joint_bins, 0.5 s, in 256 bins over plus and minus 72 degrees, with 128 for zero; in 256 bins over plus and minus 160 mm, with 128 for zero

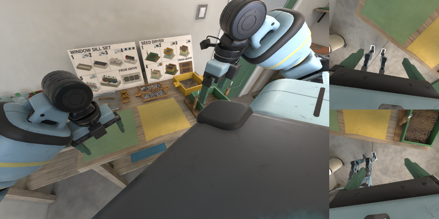R joints 10 84 44 137 109 -115 49, 273 -399 286, 0 0 -100, 0 -100 0, 110. L joints 93 2 -64 95 70 -115 84, 430 -39 188, 0 0 -100, 0 -100 0, 110. Torso joints 440. Base. Head -43 48. Camera 152 -54 551, 49 -46 -74, -68 -73 0

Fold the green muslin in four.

128 129 127 127 128 130 128 255 128 128 128 127 128 128 127 255 128 153 141 122 128 128
